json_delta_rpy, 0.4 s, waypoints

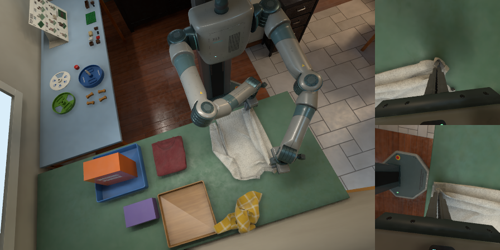R 380 48 40, 0 0 -100, 100 2 0, 5. L 760 52 29, 0 0 -100, 99 -14 0, 2. Base. Camera 898 -292 1244, -40 -4 -91, 27 95 -16

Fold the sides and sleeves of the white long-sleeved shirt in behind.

{"right": {"position": {"x": 0.5, "y": -1.7, "z": -2.4}, "rotation": {"roll": 0.0, "pitch": -0.1, "yaw": 0.0}, "grip": 0.05}, "left": {"position": {"x": 0.1, "y": -0.1, "z": 0.0}, "rotation": {"roll": 0.0, "pitch": 0.1, "yaw": 0.0}, "grip": 0.00}, "base": {"forward": -0.2, "left": 0.0, "turn_left": 0.0}}
